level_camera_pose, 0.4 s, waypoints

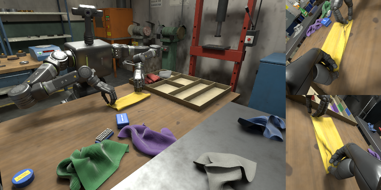R -203 448 882, 5 100 0, 100 -5 5, 7, tips 15 37 124, 21 59 125, 4 59 125, -13 58 122, -28 60 109. L -49 448 1063, 0 100 -5, 2 5 100, 8, tips 15 -36 124, 21 -59 125, 4 -59 125, -13 -59 122, -28 -61 109. Base. Camera 1272, -1 42 91, 100 2 0
R449612471505600500600495505007t500500500i500500500m500500500r500500500l500500500 L488612516500600495502505600008t500500500i500500500m500500500r500500500l500500500 B500500500

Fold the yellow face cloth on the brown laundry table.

R448610470505600500600495505041t500485501i499520499m500520499r500513500l500515499 L488610516500600495502505600029t500511501i501486501m500486500r500490500l500489500
